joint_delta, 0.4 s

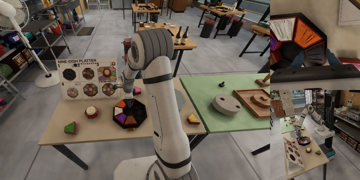R joints -12 32 113 0 35 -75, 539 106 837, 0 0 -100, 100 -5 0, 65. Torso joints 452. Base. Camera 4 139 1486, 70 -10 -70, -14 -99 0

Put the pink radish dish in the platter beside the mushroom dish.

R501475492500534479500 B500500500
